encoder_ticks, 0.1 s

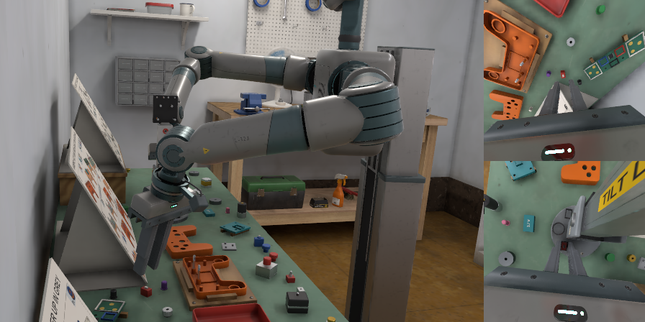R joints 95 18 -116 100 99 -49 -27, 556 27 38, -7 29 -96, 98 22 0, 18. L joints 91 79 -106 93 98 -60 -29, 573 559 67, 23 -19 -95, 63 77 0, 24. Torso joints 674. Base. Camera 478 1505 503, -8 -97 -22, -100 7 6
3129,2252,723,3182,3176,1491,1744,18,3087,2942,843,3101,3163,1368,1722,24,674,0,0,2048

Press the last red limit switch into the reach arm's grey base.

3129,2252,723,3181,3176,1491,1744,18,3052,2933,835,3090,3163,1409,1708,24,674,0,0,2048
